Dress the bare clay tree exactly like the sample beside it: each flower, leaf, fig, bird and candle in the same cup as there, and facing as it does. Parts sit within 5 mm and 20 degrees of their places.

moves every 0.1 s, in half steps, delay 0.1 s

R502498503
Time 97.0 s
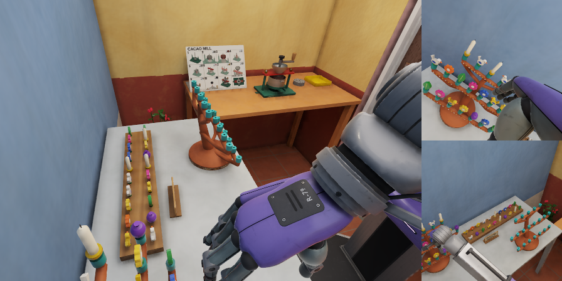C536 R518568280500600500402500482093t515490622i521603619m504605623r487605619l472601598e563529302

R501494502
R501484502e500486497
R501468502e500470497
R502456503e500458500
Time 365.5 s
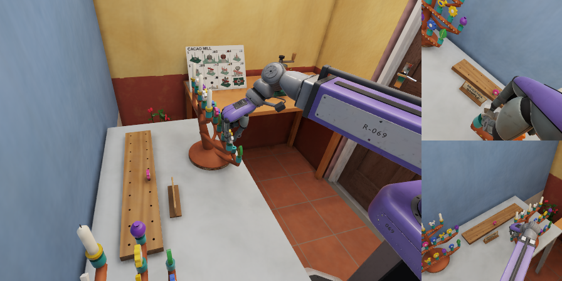C536 R521606399494600498404493475000t516537621i516561622m507532570r492529565l483531557e566559392

Rt500501500i500501500r500500501l500500501
Rt500499500r500500499l500500499
Rr500500499l500500499
Rt500499500i500501500r500500499l501500500
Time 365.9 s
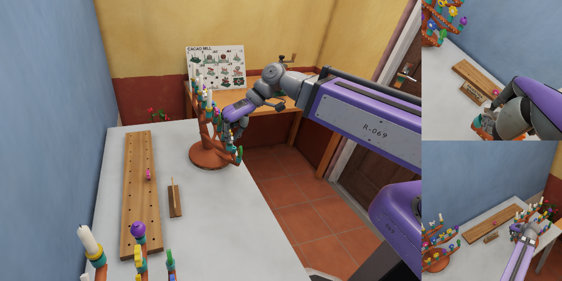C536 R521606399494600498404493475000t516536622i516563622m507532570r492529564l483531556e566559392

Rt500499500l500500501
R499490498t500494500i499505500m500500501r500500501
R500478500t500490500i499508500m500500506r499501505l500500506
R503468500i499506500m500502511r499501506l500499507
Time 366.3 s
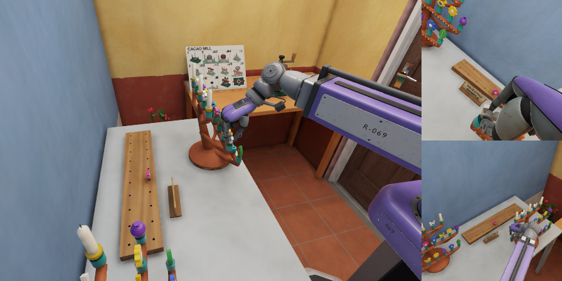C536 R521605399494600498404493475002t516532622i516566623m507532571r492529565l483531557e566558392

R503462500m500501508l500501507
R490454497507502503500i500499500m500501503r500501503l500501504
R473448493512502503500i500499500m499501503r500501503l500501503
R456452483519502506500r500501503
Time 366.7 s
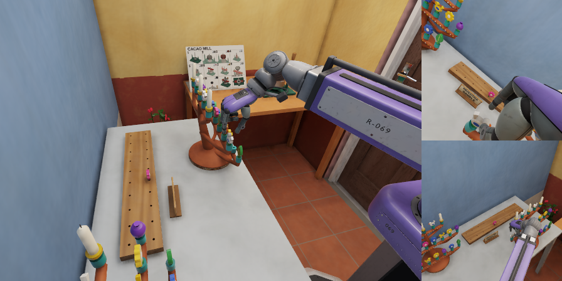C536 R520596399493600501403493475011t516525622i515570623m507533580r492530572l482531564e566552391

R444462474522500506500m500501503r500501503l500501502
R441488473521500505500m500501503r500501503l500501502
R439514477515500504500m500501503r500500503l500501505
R433544486i500501500m500502503
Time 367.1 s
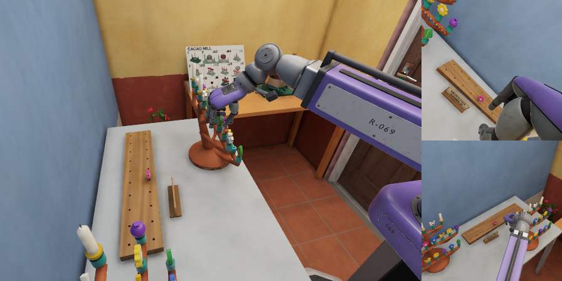C536 R507592395490598516403494475012t516525622i515569623m506535584r492532577l482532568e557547381

R427564491504500502500
R417570498503500500500
R410570501504500499500m500500501
R407574500506500501500
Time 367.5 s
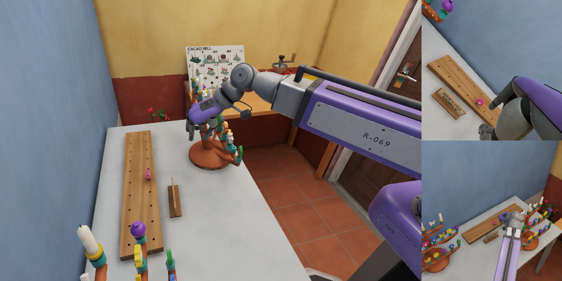C536 R490605395490598519403495474013t516525622i515570623m507536586r492531578l482532570e541558381

R410578498507500503500
R414578503507500503500
R414572507507498503500
R414572510508498501500
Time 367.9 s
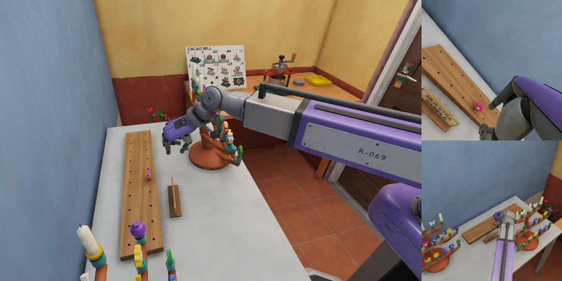C536 R474619395490597522404496474013t516525622i515570623m507536587r492531578l482532570e528568381

R414574515508500501500
R422568514507500503500
R432558515507500503500
R444550515
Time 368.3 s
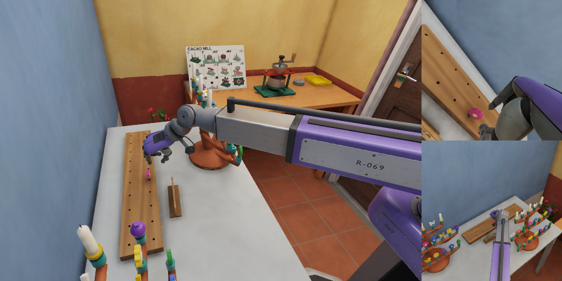C536 R455635399489595528404497473013t516525622i515570623m507536587r492531578l482532570e508583384

R459544515
R474534511
R485524506
R494512502
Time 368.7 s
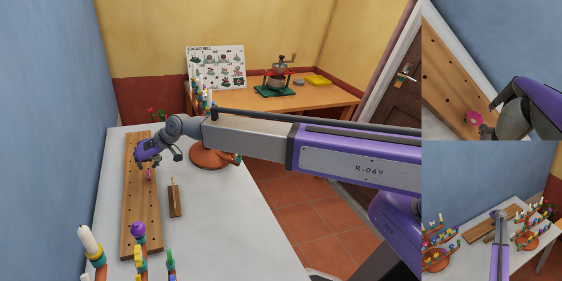C536 R448642401489595529404497473013t516525622i515570623m507536587r492531578l482532570e502589386

hold
hold
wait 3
R503498500
hold
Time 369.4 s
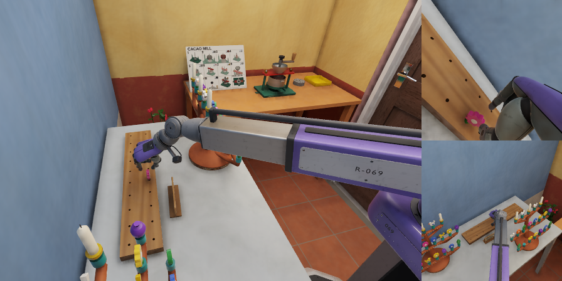C536 R448643401489595529404497473013t516525622i515570623m507536587r492531578l482532570e501590386

hold
hold
R503514500t499503500i500494499
R504528502t499505500i500493499
R504536502
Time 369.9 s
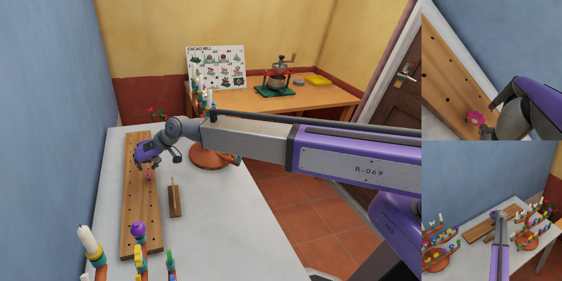C536 R448644401489595529404497473011t515526622i515568623m507536587r492531578l482532570e502591386

R501532502t500504500i500499500
R500524500t500504500
R502516499t500504500
Rt500504500i500499500
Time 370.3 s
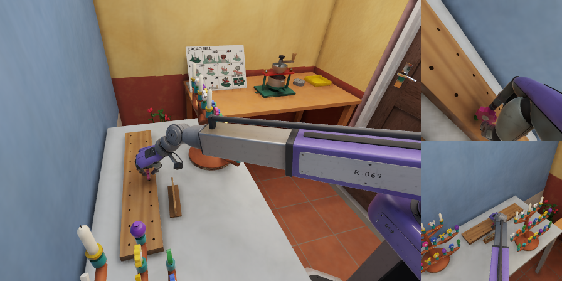C536 R448651402489595529404497473004t515531622i515564622m507536587r492531578l482532570e501597386

Rt500504500i500498500
Rt500504500i500497499
Rt500504500i501496499
Rt500504500i500499500
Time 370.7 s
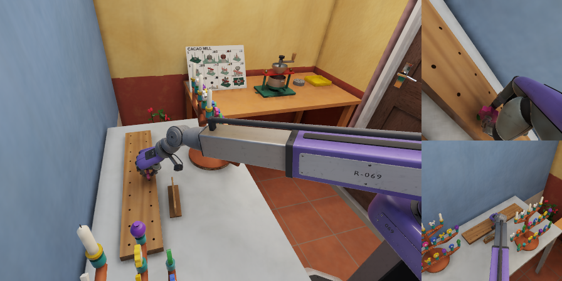C536 R448652401489595529404497473000t515536622i516562622m507536587r492531578l482532570e502598386

Rt500502500i499505501
Rt501504498i500502500m500500499
Rt501513495i501492498m500498496r500499496l501500497
Rt501516494i502486497m500498496l502499496
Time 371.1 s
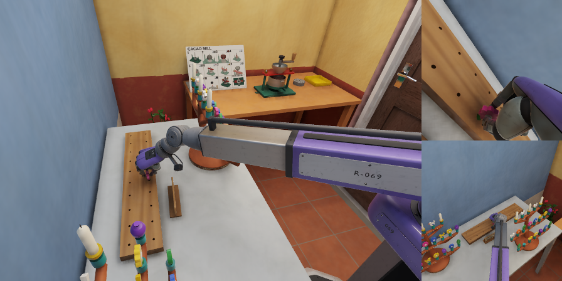C536 R448652401489595529404497473000t515539622i516564622m507536587r492531578l482532570e502598386

Rm500498496r500499496
Rm500498496r500499496l502499496
Rt502517494i502488497m500498496r500499496l501499496
Rt502518493m500498496r500499496l501499496
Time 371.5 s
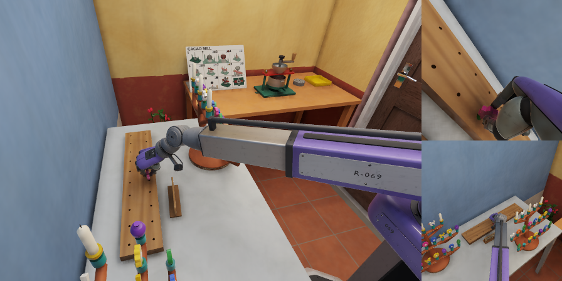C536 R448652401489595529404497473000t515540622i516560622m506535584r492530573l483531565e502598386

R501494502m500498496r500499496l501499496
R501486502t502517493m500498496r500499496
R501476502m500498496r500499496l500500498
R502468499m501499496r500499496
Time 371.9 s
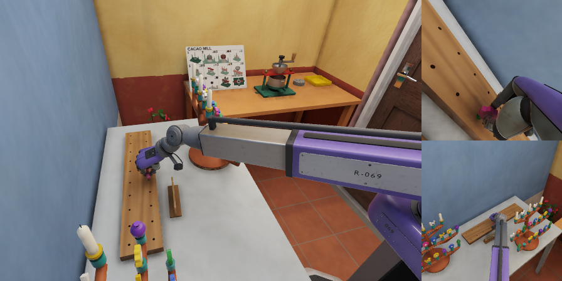C536 R448651402489595529404497473000t515541622i516560622m506535582r492529569l484530560e502597387

R508458497
R519448496m501499496r500500497l500501499
R538436495
R556430492m500499496r499500497l501501499
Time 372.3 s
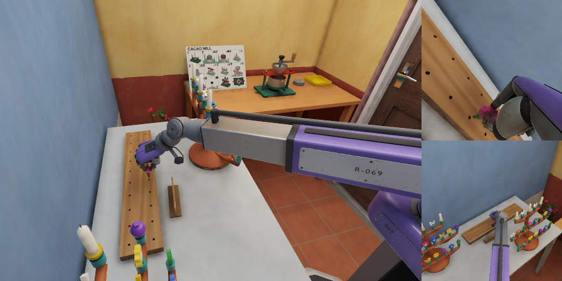C536 R450643401489595529404497473000t516541622i516560622m507535580r492528566l483530558e503590386

R571422489
R577414487m500499496r500501498
R579410487m500499496r500501498
R576408490
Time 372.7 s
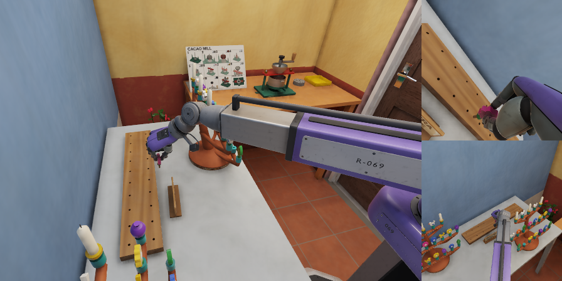C536 R465625399488595529404496473000t516541622i516560622m507534576r492528565l483531557e521573382

R576410492500500500500m500499496
R576410497
R580410499498502501500i501489497m500499496
R580408502
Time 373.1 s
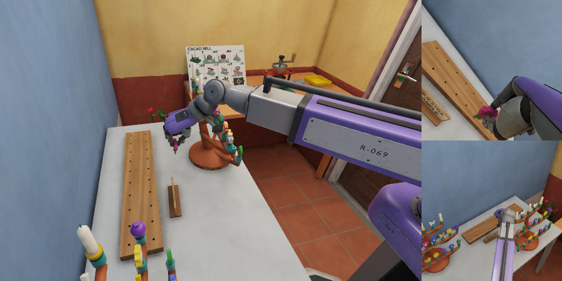C536 R479609397488595529404496473000t515541622i516560622m507533572r492529564l483531557e532561380

R580408504
R578410503t503517492
R579418507
R579428517500500500500
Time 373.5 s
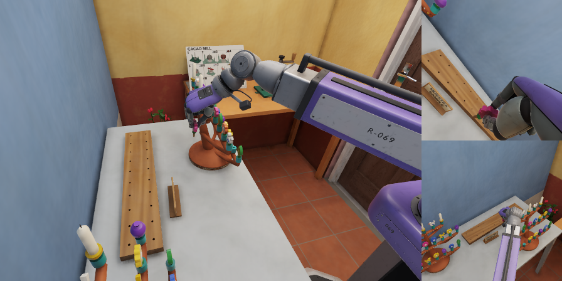C536 R495590397487595529404495474000t515541622i516561622m507533571r492529564l483531557e547547379

R574448531
R569470544
R564496555
R559518561498502501500
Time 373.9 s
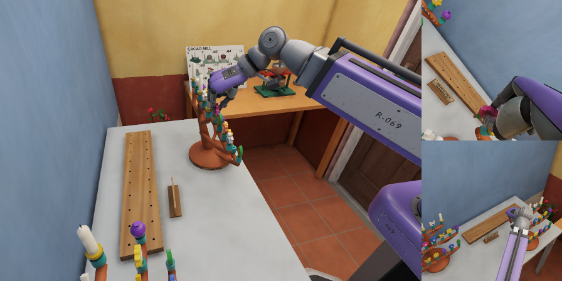C536 R510579403486595529404494474000t516542622i516561622m507533571r492529564l483531557e561538382

R554540562
R551562564
R546580558
R537594548
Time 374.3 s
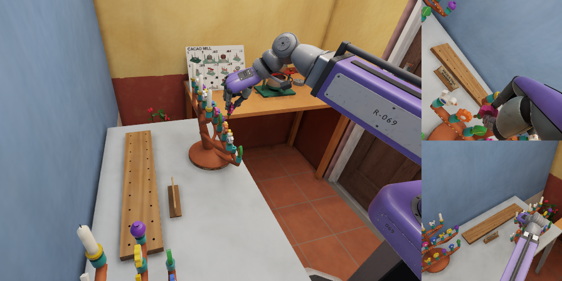C536 R522587415486595528404493474000t516542622i516561622m507533570r492529564l483531557e570544393

R528600532
R518598519
R511586509
R503574505
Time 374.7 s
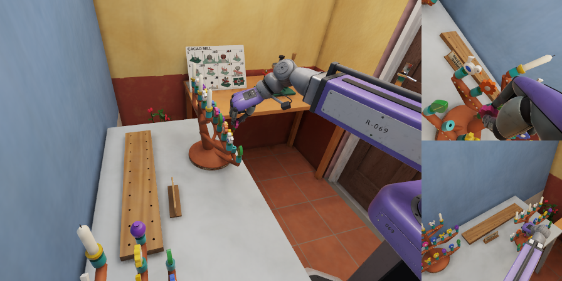C536 R528607423486595528404493475000t516542622i516561622m507533570r492529564l483531557e575560399

R501556502
R500540497
R502522496
hold
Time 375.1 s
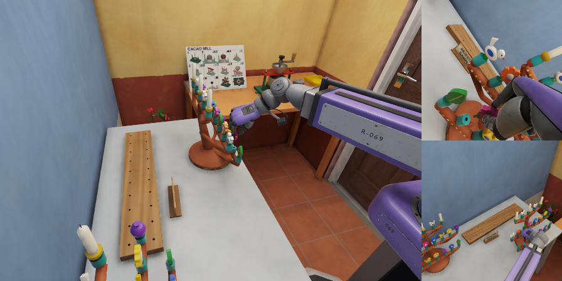C536 R529620424486595528404493475000t516542622i516561622m507533570r492529564l483531557e576571399

hold
R500498500
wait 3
R499500498
hold
hold
R499498498
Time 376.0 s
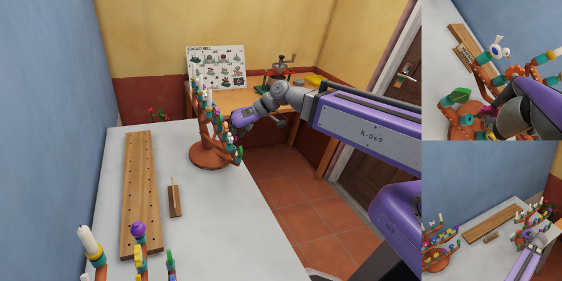C536 R529621424486595528403493475000t516542622i516561622m507533570r492529564l483531557e576572399

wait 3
R506502501
R511506502
R513506501
R507508500
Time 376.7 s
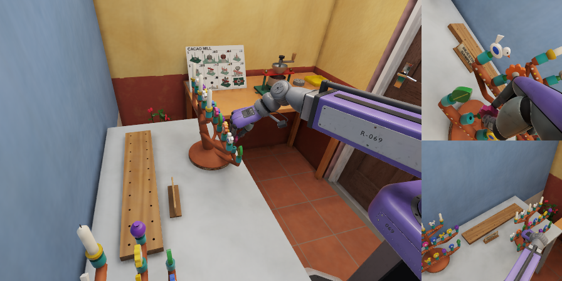C536 R530621424486595528403493475000t516542622i516561622m507533570r492529564l483531557e576572399

R503510498
R502512499
R502510499
R500510500
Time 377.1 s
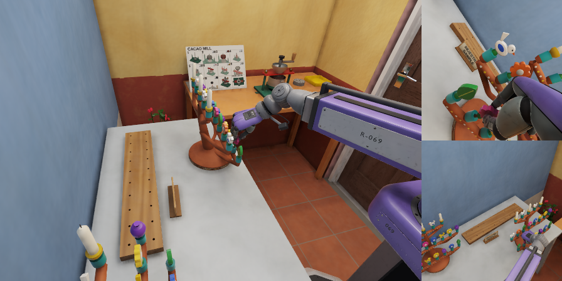C536 R531624424486595528403493475000t516542622i516562622m507533570r492529564l483531557e577574399

R500510500
R502512499
R502508499
hold
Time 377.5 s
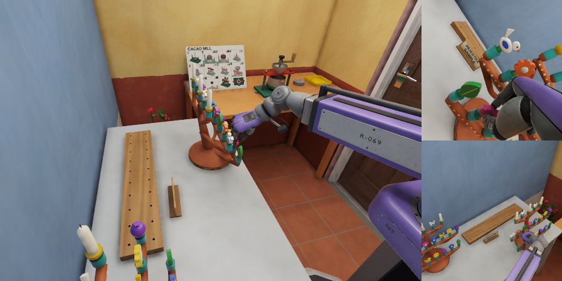C536 R531626424486595528403493475000t516542622i516562622m507533570r492529564l483531557e577576399

Rt500516493i502487497
hold
hold
R500502497t500512495i501491498
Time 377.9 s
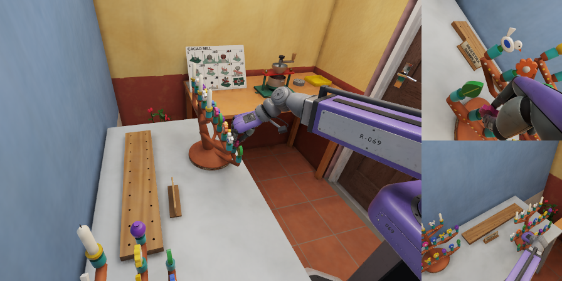C536 R531626424486595528403493475000t516542622i516562622m507533570r492529564l483531557e577576399

Rt500503499i500497500r500500499l500500501
Rt500499500i500501500r500500501l501500500
Rr499500500l501500500
R500500500t500499500r500500499l501500500
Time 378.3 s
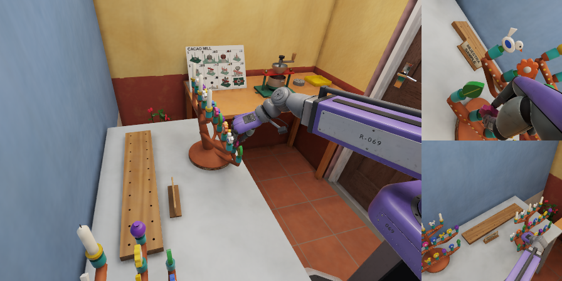C536 R531627424486595528403493475000t516541622i516563622m507533570r492529565l483531557e577576399

Rt500499500i500501500r500500499l499500500
R497490500t500497500i499503501l500500501
R497480500t500490500i499506501m500500503r500500503l500501504
R497472500t500486500i500509500m500502511r499501506l500500505
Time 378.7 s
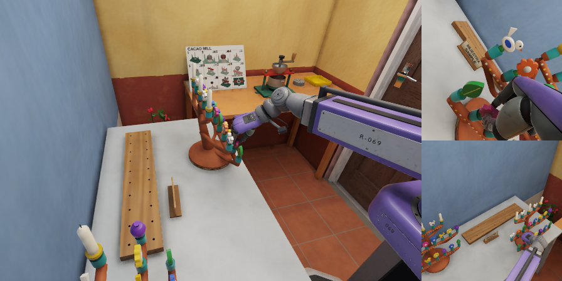C536 R531626424486595528403493475000t516539622i515565623m507533570r492529565l483531556e577576399

R501468502t500485500i500510500m500501508l500501509
R512460506t499488500i500508500m500500507l500500505
R524456513i500503500m500501506r500501503l500500506
R539446524r500501503l500500505
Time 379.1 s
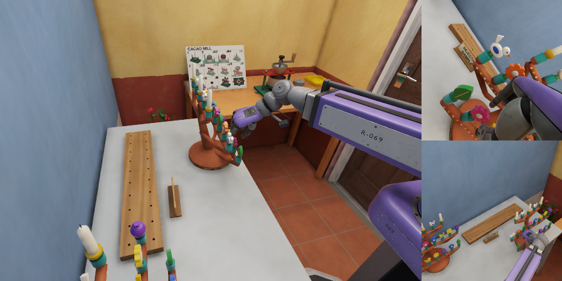C536 R532619425486595528403493475018t515522622i515577623m507533580r492530572l482531564e579569400

R548440532t500499500i500498500r500501503
R540438525m499501503r500501503
R528438515m499501502r500501503l500501502
R518434504m500501502l500501502
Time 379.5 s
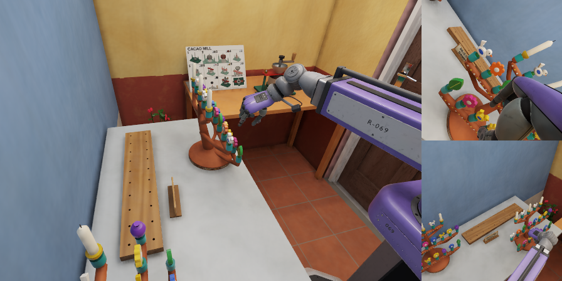C536 R540608430486595528404493475020t515520622i515576623m507535585r492531576l482531568e584561404

R514428502m500501501
R514424500m500501501l500501502
R514424500l500501501
R514434500
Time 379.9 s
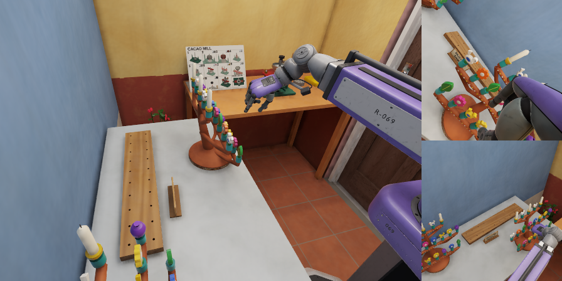C536 R543593430486595528404493475020t515520622i515575623m506536587r492532578l482532570e587550404

R510446500
R506466501
R503484500
R502494499
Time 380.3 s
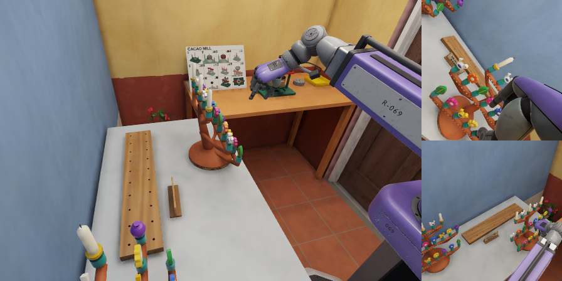C536 R546582430486595528403493475021t515520622i515575623m506536587r492532578l482532570e589541405

hold
hold
hold
hold
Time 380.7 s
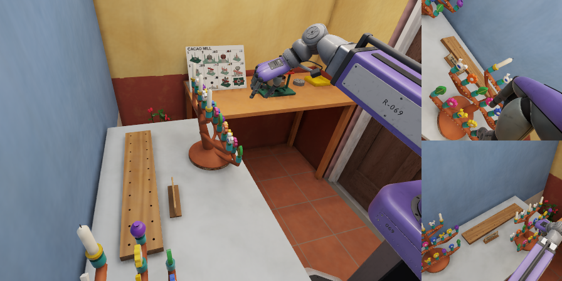C536 R546581430486595528403493475021t515520622i515575623m506536587r492532578l482532570e589540405

hold
hold
hold
hold
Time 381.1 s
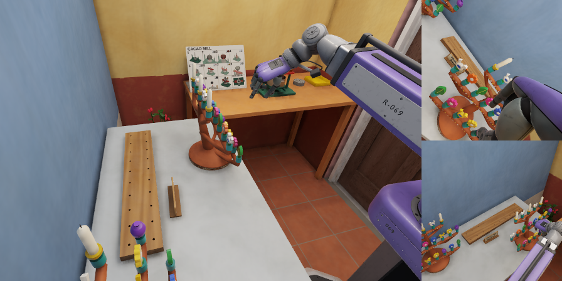C536 R546581430486595528403493475021t515520622i515575623m506536587r492532578l482532570e589540405

hold
hold
hold
hold
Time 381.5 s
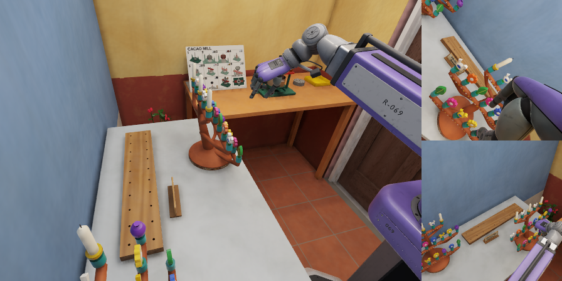C536 R546581430486595528403493475021t515520622i515575623m506536587r492532578l482532570e589540405

done
